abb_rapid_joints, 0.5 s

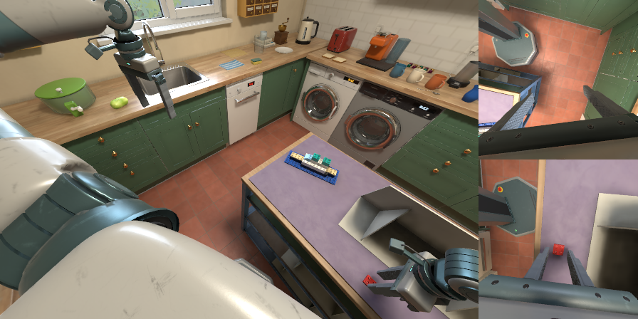R joints 87 67 -119 142 -117 72 14, 351 -315 918, 0 0 -100, 92 -40 0, 46. L joints 12 105 -2 116 108 -92 24, 399 543 1204, 0 0 -100, 0 100 0, 128. Torso joints 809. Base. Camera 119 40 1528, 54 32 -77, 51 -86 0
T_ROB_R: MoveAbsJ [86.8,66.6,-119.3,141.8,-117.1,71.6,13.6], vmax, fine, tool0;
T_ROB_R: g_MoveTo 46.4;
T_ROB_L: MoveAbsJ [12.2,105.4,-2.5,116.0,108.0,-92.3,24.4], vmax, fine, tool0;
T_ROB_L: g_MoveTo 128.0;
Set_torso [808.5];
Set_base [0.0,0.0,0.0];

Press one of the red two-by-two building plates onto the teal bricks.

T_ROB_R: MoveAbsJ [83.3,65.7,-120.7,139.5,-121.3,69.3,14.0], vmax, fine, tool0;
T_ROB_R: g_MoveTo 41.4;
T_ROB_L: MoveAbsJ [12.3,105.4,-2.6,116.0,108.0,-92.2,24.5], vmax, fine, tool0;
Set_base [0.0,-0.1,0.0];
